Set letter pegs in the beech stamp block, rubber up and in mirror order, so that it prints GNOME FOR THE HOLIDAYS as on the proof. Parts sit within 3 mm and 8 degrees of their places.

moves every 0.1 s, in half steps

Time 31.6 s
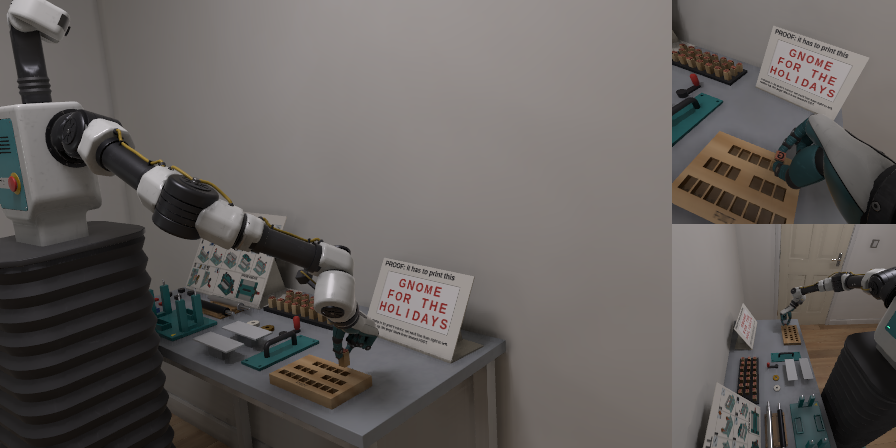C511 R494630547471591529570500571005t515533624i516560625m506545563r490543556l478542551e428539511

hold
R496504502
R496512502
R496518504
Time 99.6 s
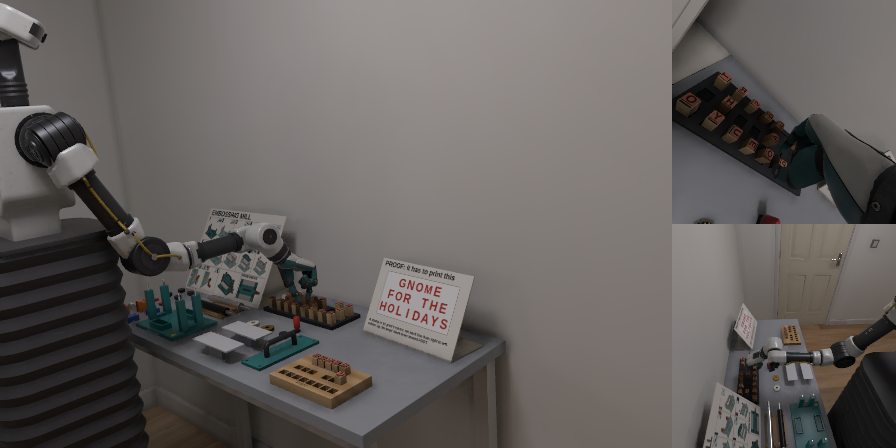C511 R466632651512598487572500570010t515529625i516564625m506544575r490540566l479539559e377580598

R494514512
hold
R498500498
R498498500
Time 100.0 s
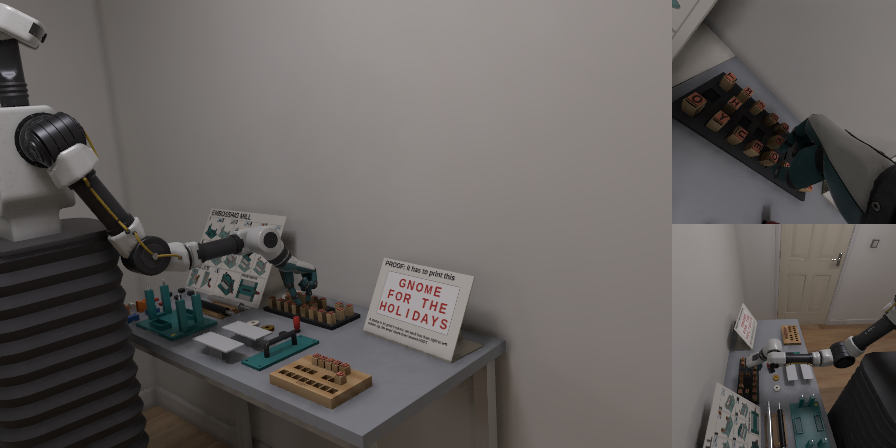C511 R466634653512599488570500572010t515529625i516564625m506544575r490540566l479539559e377580599

hold
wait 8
R496498498
hold
hold
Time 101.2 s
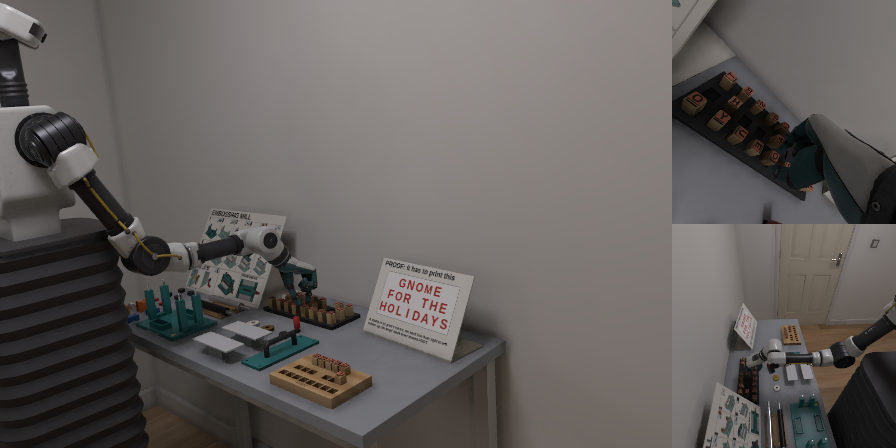C511 R466635653512599488570500571010t515529625i516564625m506544575r490540566l479539559e376580599

hold
hold
R498496500
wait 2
R498492500
R498488502
R494480514
R487476532502500502500
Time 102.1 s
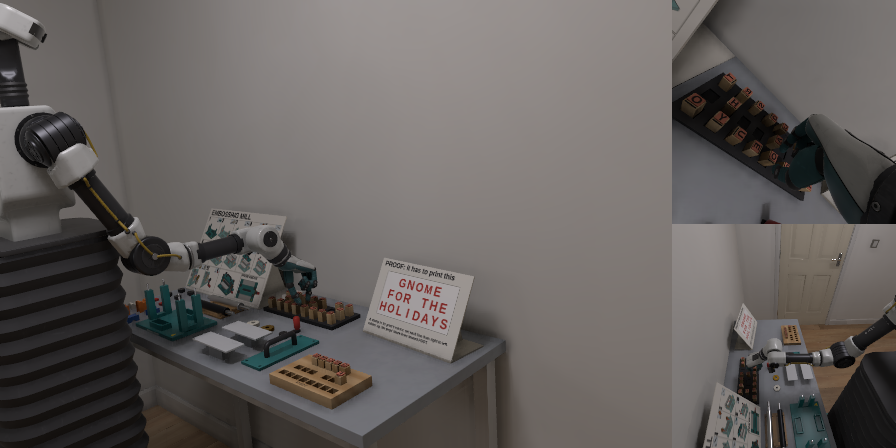C511 R466634653512599488570500571010t515529625i516564625m506544575r490540566l479539559e376580600

R478480559506500504500
R469488585508500508500
R463492603510500510500
R460494611510500510500
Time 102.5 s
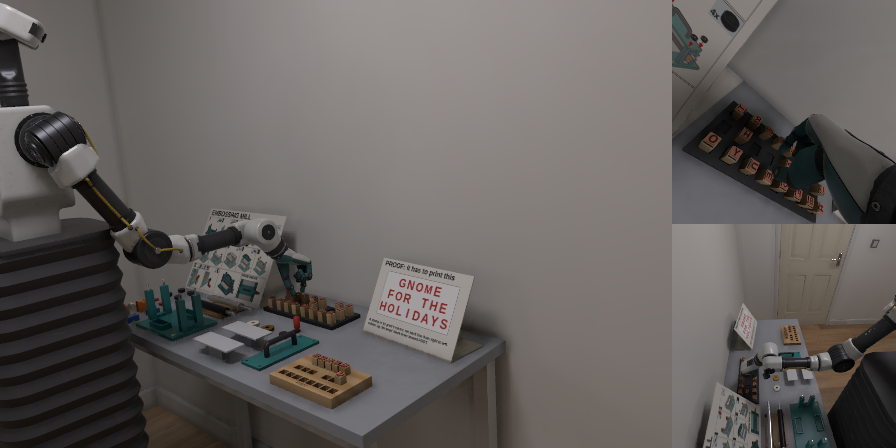C511 R462631665508599492570500571010t515529625i516564625m506544575r490540566l479539559e376577609

R463496609512500508500
R465498599510500508500
R474504573508500506500
R480510549506500504500
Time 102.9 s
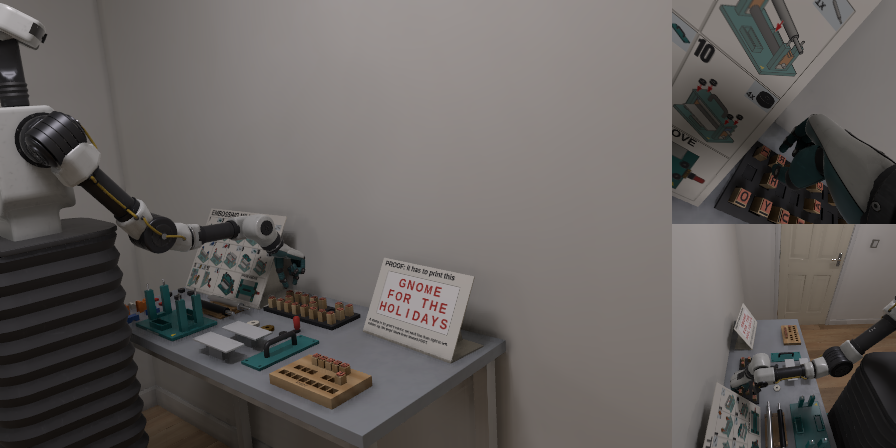C511 R455631686502600498570500571010t515529625i516564625m506544575r490540566l479539559e376570621

R489516522
R494512510
R498506500
R498500500
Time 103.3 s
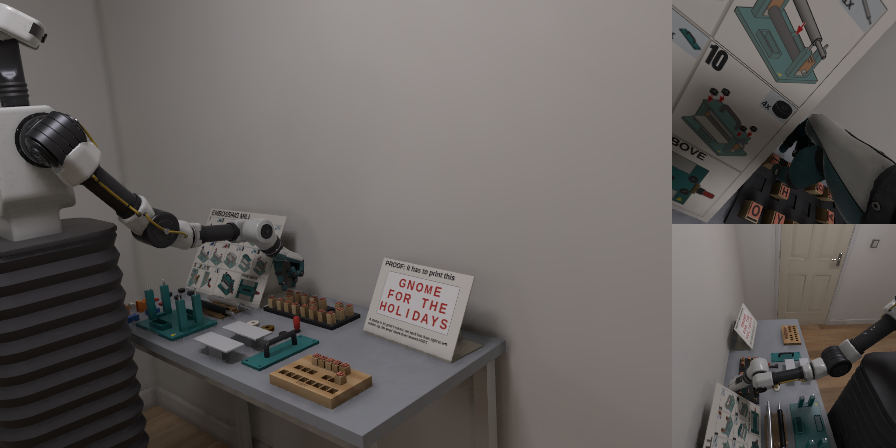C511 R453634691500600500570500571010t515529625i516564625m506544575r490540566l479539559e377568623

hold
hold
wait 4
R498506498
R498514498
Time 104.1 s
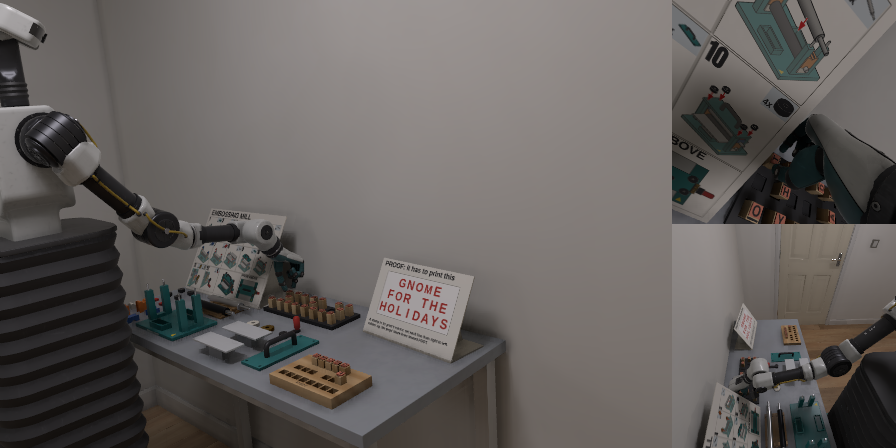C511 R453635691501600500570500571010t515529625i516564625m506544575r490540566l479539559e377568623

R498520498
R498518500
R498512502
R498506502t500506500i500496500
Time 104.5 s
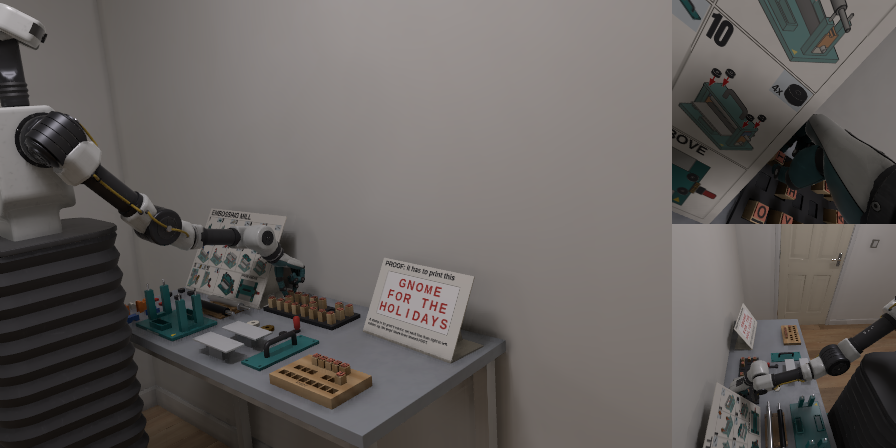C511 R453639691500600500570500571009t515529625i516564625m506544575r490540566l479539559e378567624

R498500500500500500500
Rt500506500i500496500
Rt501504499i500497499m500500499
Rt501510497i501490497m500500497r500500498l500500498
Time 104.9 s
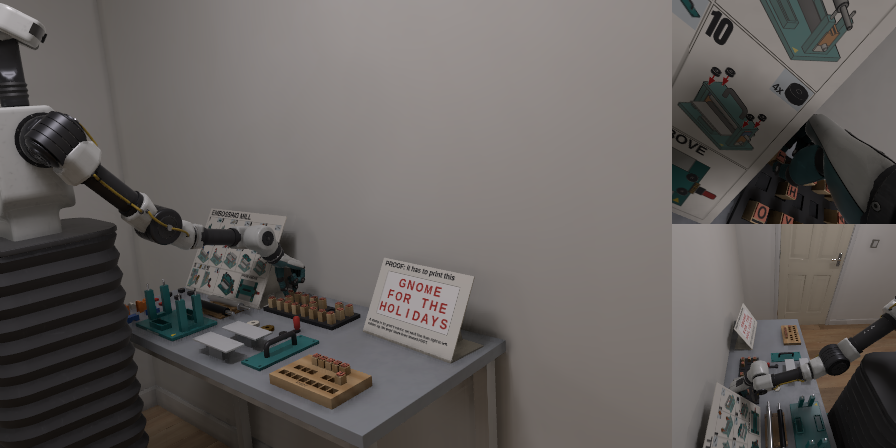C511 R453639690500600500570500571005t515533625i515562625m506544574r490540566l479539559e379566624

Rt502516494i503484494r500500497l501500497
R498494500t502517494i503484494m500500497
R498484500t502518494i503483494m500500497r500500497l501501497
R498472500m500500497r500500497
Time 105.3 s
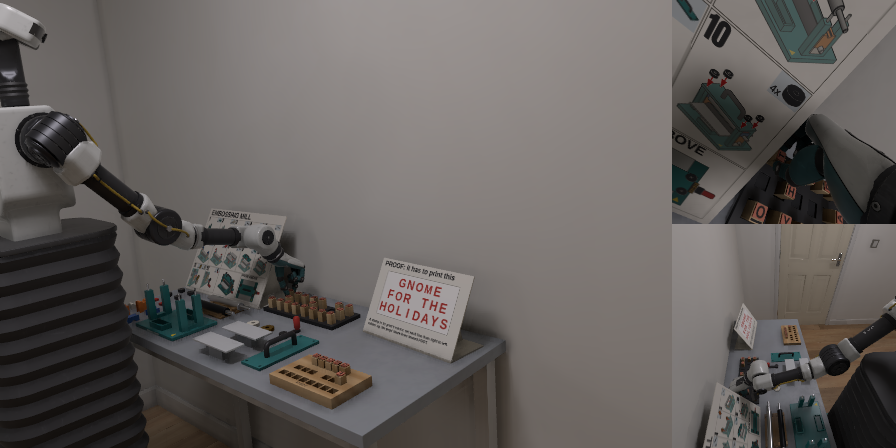C511 R453639690500600500570500571004t515534624i516561625m506544571r490540562l479539556e379566624

R496456502m500500497l500500498
R496444498500502500500m500500497r500501497l500500498
R501444482500506500500
R507456458500514502500m500500497r500501497l500501498
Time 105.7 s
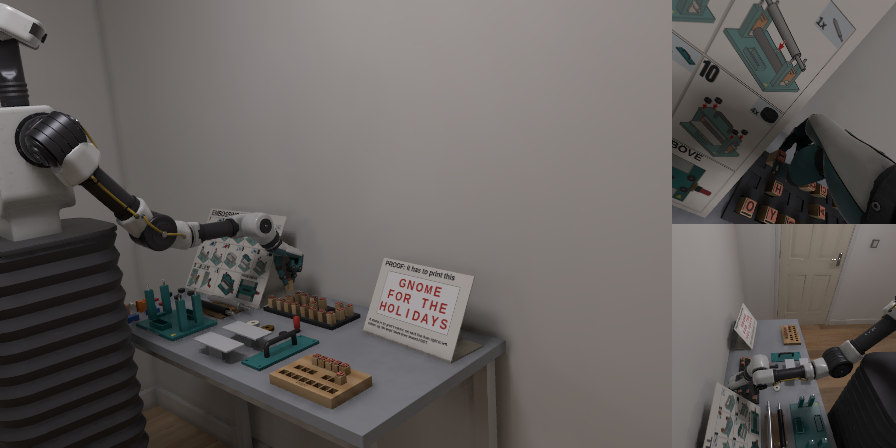C511 R454629688500600500572500570004t515534624i516561625m507544567r490541559l479540553e376569622

R518466423500526502500
R525470395498536502500m500500497r500501498l500501498
R530476375498542500500
R532478369498544500500
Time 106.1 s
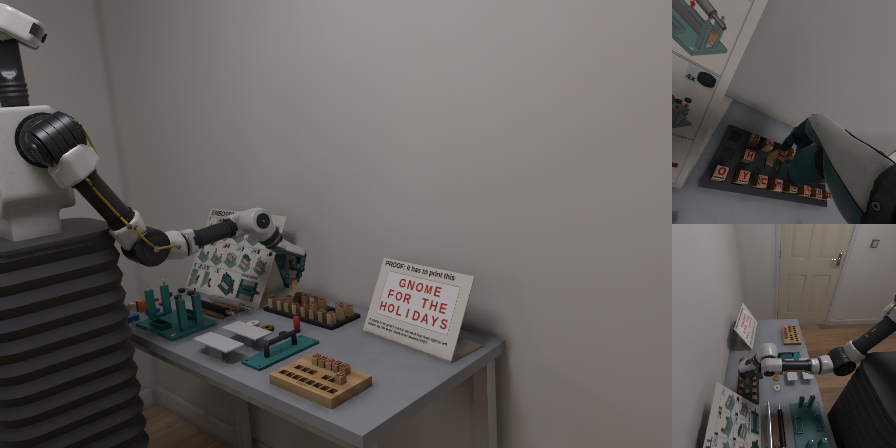C511 R458624671499600500584500554004t515534624i516561625m507544564r490541557l478541551e373577611

R532484365498546500500m500501499r500502499l500501500
R532486365498546502500
R530490367498546502500
R532490365498544500500
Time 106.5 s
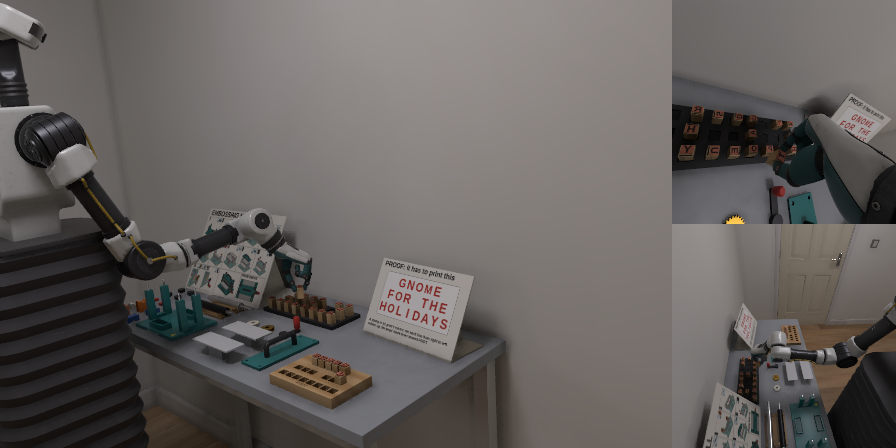C511 R465622641498600500598502522004t515534624i516561625m507545563r490543556l478542551e375582595

R530492367498544500500
R530494365498546500500
R530496365496546500500
R528496365496546500500
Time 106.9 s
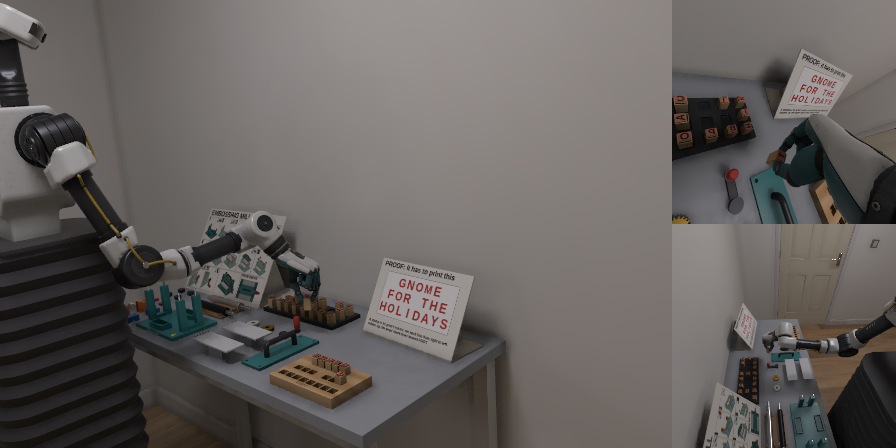C511 R472622615498600499600502491004t515534624i516561625m507545563r490543556l478542551e378582578

R528496367498544500500
R526496367498544500500
R524498365498544500500
R524500363498546500500
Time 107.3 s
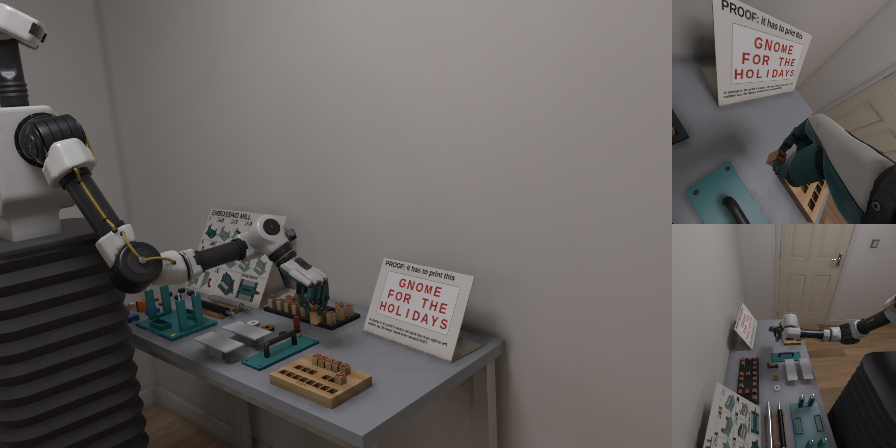C511 R477622592498600499594502465004t515534624i516561625m507545563r490543556l478542551e383578561

R522500365498546500500
R522498365498546498500
R520500365498546498500
R518502367500544498500
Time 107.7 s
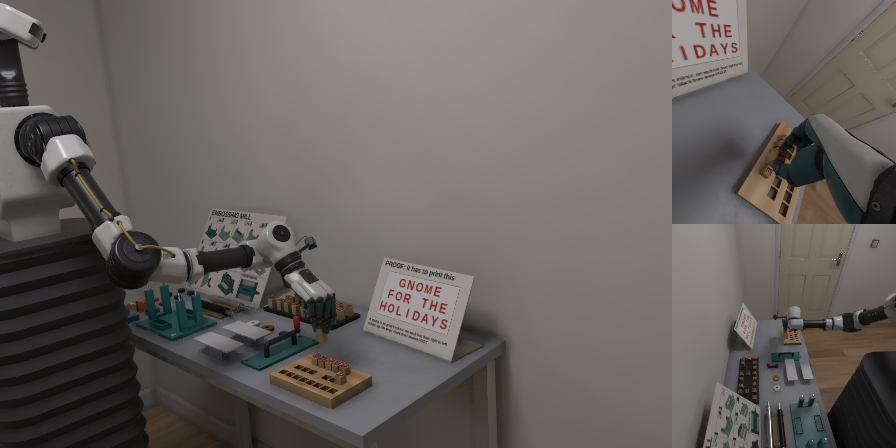C511 R482623562498600499576501435004t515534624i516561625m507545563r490543556l478542551e388570547

R518502365500544500500
R516504362500544498500
R516506366498544498500
R514512378498542498500
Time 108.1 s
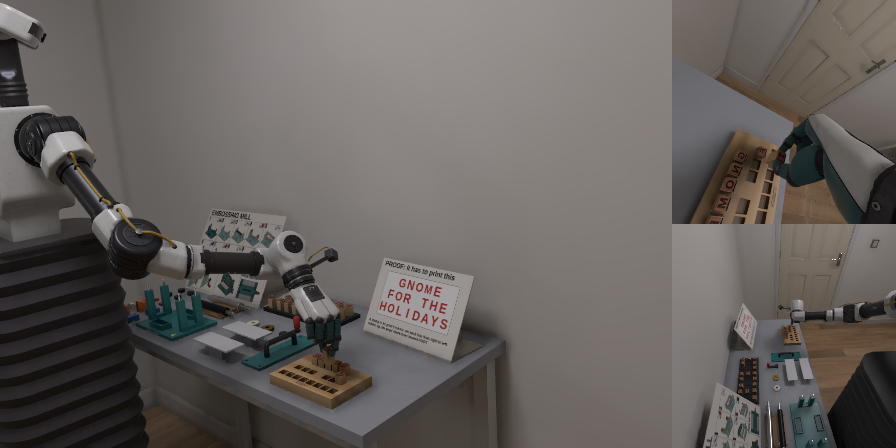C511 R486625535499600500554500416004t515534624i516561625m507545563r490543556l478542551e392562539

R511516402500534498500
R506520434500522498500
R501528468498510498500
R498534492
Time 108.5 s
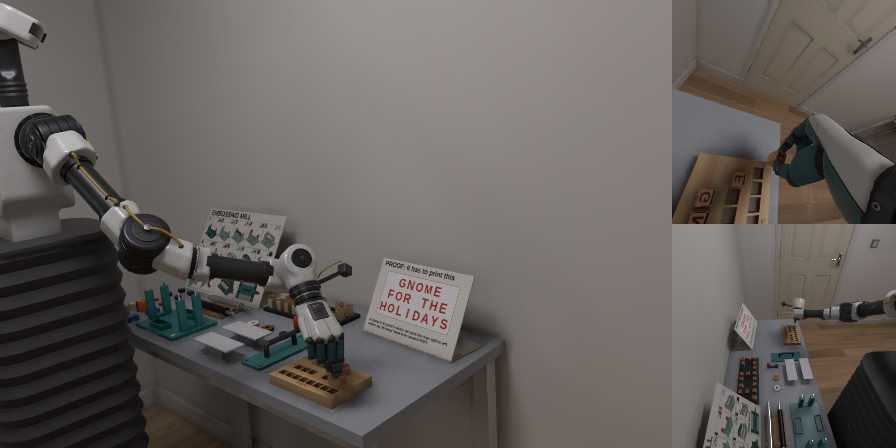C511 R487629523500600501542501409004t515534624i516561625m507545563r490543556l478542551e397561543

R496524502
R496510504500500500500
R498498502
hold
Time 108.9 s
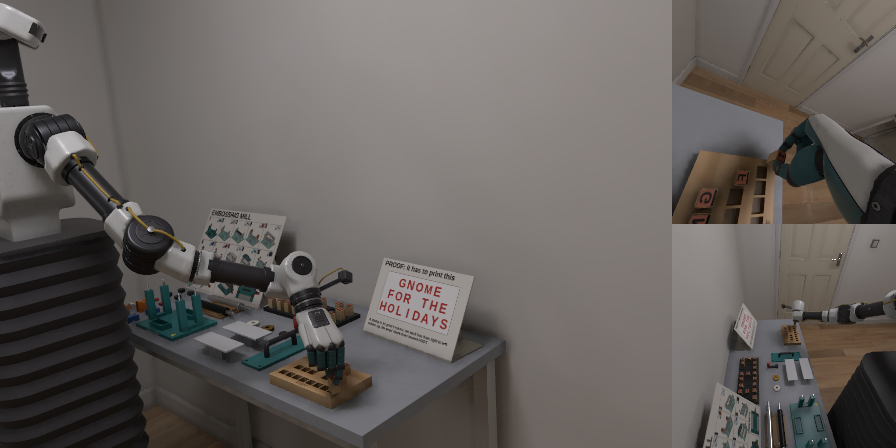C511 R487633523500600500542500409004t515534624i516561625m507545563r490543556l478542551e397562546

hold
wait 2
R496494502
R496494504
hold
